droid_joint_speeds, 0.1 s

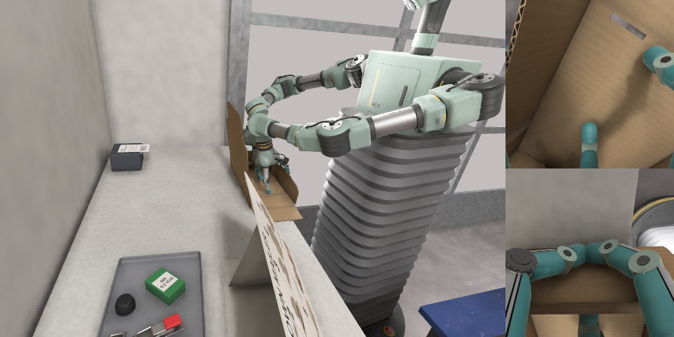R joints 49 61 -69 109 -150 104 52, 410 -369 27, 0 -10 -99, -79 61 -6, 3, tips 0 -10 142, 5 -1 142, -13 6 143. L joints 64 -19 -86 52 -138 111 88, 396 -175 26, -28 3 -96, 57 81 -14, 104, tips 0 60 147, 54 -30 147, -51 -30 147. Torso joints 465. Base. Camera 861 666 549, -37 -82 -44, -92 37 8

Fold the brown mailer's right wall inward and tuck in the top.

[0.01, -0.01, 0.01, -0.05, 0.04, 0.00, -0.04, 1.00, 0.000, -0.091, 0.055, 0.130, 0.055, 0.115, -0.145, 0.079, 0.110, -0.01, -0.04, -0.02, -0.09, -0.01, -0.05, -0.01, 0.27, 0.000, 0.000, 0.000, 0.000, 0.000, 0.000, 0.000, 0.000, 0.000, -0.001, 0.000, 0.000, 0.00]
